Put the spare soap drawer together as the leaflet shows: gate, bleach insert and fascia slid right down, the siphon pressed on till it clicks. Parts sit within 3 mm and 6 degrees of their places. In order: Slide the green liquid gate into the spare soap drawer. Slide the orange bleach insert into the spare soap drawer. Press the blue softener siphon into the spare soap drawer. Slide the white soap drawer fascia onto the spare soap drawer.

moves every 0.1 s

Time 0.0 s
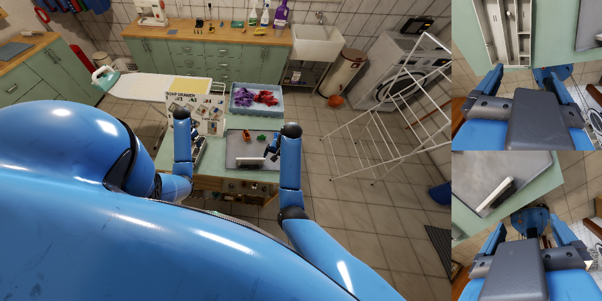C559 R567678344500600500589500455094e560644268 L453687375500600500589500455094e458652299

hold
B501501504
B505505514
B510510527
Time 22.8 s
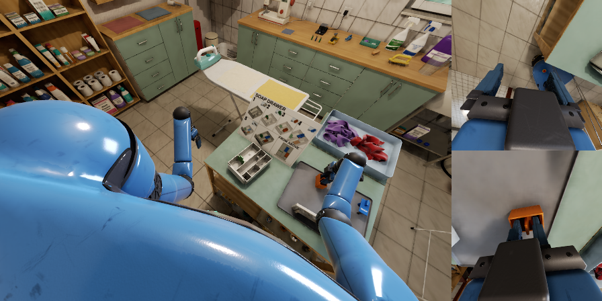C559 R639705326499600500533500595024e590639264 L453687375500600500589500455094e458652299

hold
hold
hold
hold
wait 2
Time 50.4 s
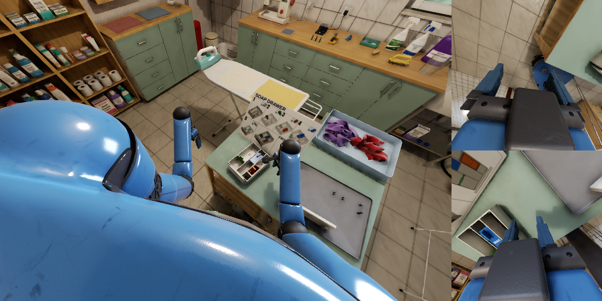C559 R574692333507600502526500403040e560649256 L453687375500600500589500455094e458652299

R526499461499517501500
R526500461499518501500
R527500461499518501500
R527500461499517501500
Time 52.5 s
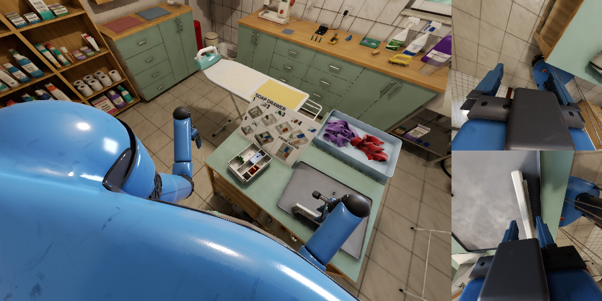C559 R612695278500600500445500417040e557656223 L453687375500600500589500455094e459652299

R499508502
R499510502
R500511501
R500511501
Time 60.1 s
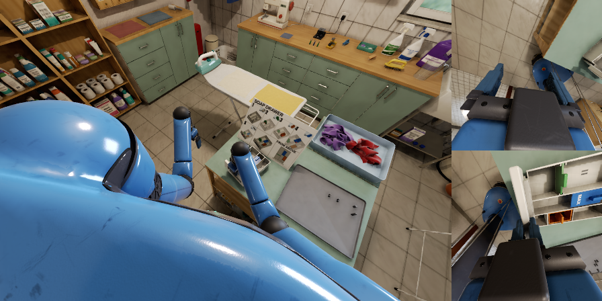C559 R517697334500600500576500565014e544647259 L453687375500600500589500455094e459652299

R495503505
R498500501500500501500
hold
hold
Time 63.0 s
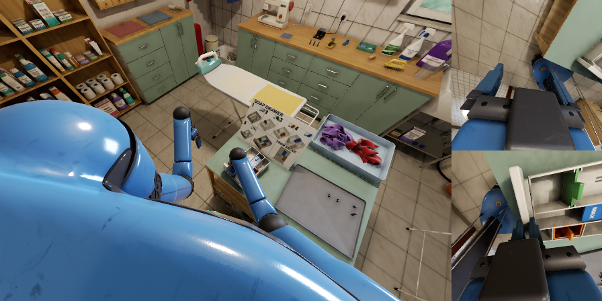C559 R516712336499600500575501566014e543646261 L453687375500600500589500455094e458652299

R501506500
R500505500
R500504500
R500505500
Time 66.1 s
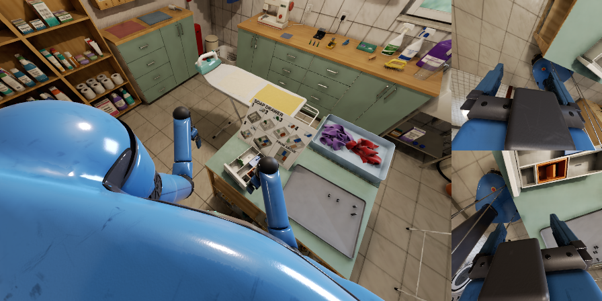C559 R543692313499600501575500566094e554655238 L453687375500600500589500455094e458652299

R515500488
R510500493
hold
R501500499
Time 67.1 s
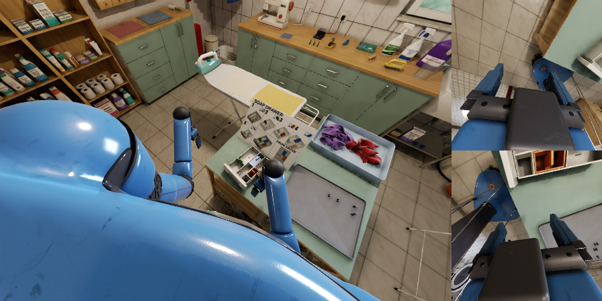C559 R547692311500600500575500566094e555655234 L453687375500600500589500455094e458652299

done
